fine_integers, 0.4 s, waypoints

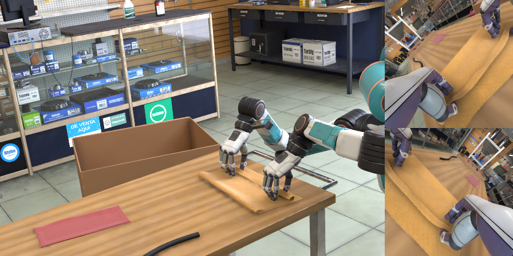R 421 -426 19, 0 0 -100, 99 10 0, 26, tips 15 27 122, 21 68 123, 4 68 123, -12 68 120, -28 71 108. L 443 -203 19, 0 1 -100, -94 35 0, 27, tips 15 -27 122, 21 -68 123, 4 -68 123, -13 -69 119, -27 -70 108. Camera 1391 851 725, -51 -80 -32, -82 56 -10
42115,-42646,1894,-21022,-23277,2,2636,1517,2668,12174,2089,6819,12314,380,6787,12308,-1225,6841,11961,-2803,7086,10772,44331,-20339,1914,-17939,25714,47,2653,1495,-2659,12201,2095,-6811,12331,422,-6812,12344,-1276,-6877,11918,-2748,-6995,10805

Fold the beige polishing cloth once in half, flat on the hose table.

33049,-44781,2900,-21017,-23278,3,2708,1473,2587,12218,2081,6891,12317,378,6767,12310,-1307,6790,12035,-2783,7121,10770,35939,-16417,2891,-17931,25715,50,2657,1529,-2667,12256,2100,-6813,12316,425,-6819,12342,-1256,-6837,11916,-2750,-7013,10814
